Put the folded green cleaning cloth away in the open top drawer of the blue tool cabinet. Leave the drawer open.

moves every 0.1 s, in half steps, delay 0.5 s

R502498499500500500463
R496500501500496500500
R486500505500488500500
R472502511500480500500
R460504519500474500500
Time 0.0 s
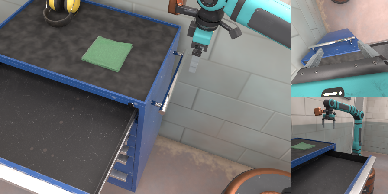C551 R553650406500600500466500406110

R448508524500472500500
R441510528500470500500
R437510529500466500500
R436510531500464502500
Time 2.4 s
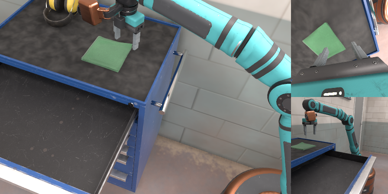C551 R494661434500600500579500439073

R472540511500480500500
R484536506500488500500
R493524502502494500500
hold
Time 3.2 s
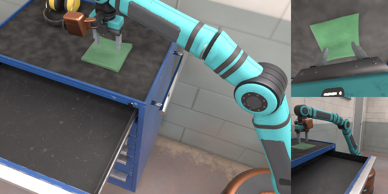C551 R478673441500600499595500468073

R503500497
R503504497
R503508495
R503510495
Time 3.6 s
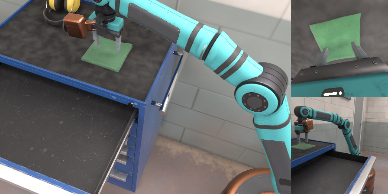C551 R478674441500600500595500468073

R503510495500502500500
R503510497
R503512497
R505512497
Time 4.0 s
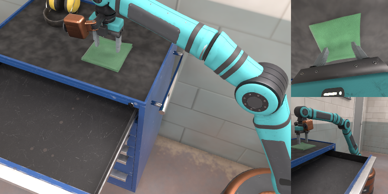C551 R478675441500600500595500468073

R505510497
R503510497
R501512496
R501512496
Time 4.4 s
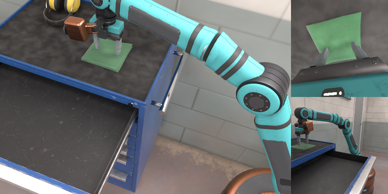C551 R478678441500600500595500468073

R500510498
R500510498
R500516498
R500496498
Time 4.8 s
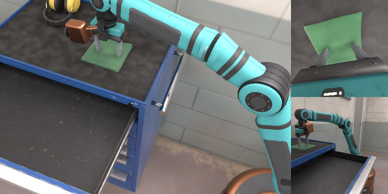C551 R479680441500600500595500468073

hold
R500498498
hold
hold
hold
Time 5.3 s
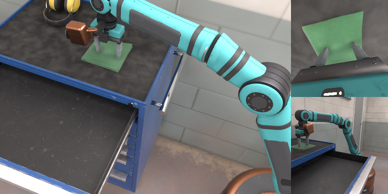C551 R479681441500600500595500468073

R500500498
R500502498500502500490
R501502496500502500490
R501502496500500500490
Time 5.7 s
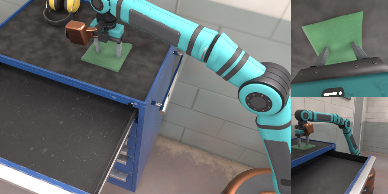C551 R479681441500600500595500468073

R501502496500500500490
R499502496500500500490
R500502494500500500490
R500502494500500500490
R500502494500500500490
